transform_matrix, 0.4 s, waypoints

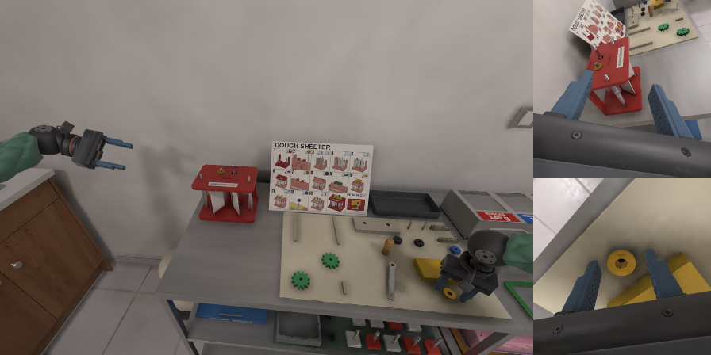R 382 -630 892, 0 0 -100, 73 69 0, 52. L 856 299 1198, -11 -94 -31, -79 27 -55, 65. Base. Camera 146 -19 1570, 79 -16 -59, -20 -98 0
right matrix: -0.686 0.728 -0.002 0.382 0.728 0.686 0.000 -0.630 0.002 -0.001 -1.000 0.892; gripper: 0.052
left matrix: -0.600 -0.792 -0.113 0.856 -0.183 0.273 -0.945 0.299 0.779 -0.546 -0.308 1.198; gripper: 0.065
base: 0.000 0.000 0.000

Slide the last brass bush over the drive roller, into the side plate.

right matrix: -0.686 0.728 -0.002 0.383 0.728 0.686 0.001 -0.630 0.002 -0.001 -1.000 0.890; gripper: 0.012
left matrix: -0.601 -0.792 -0.113 0.856 -0.181 0.272 -0.945 0.299 0.779 -0.547 -0.306 1.198
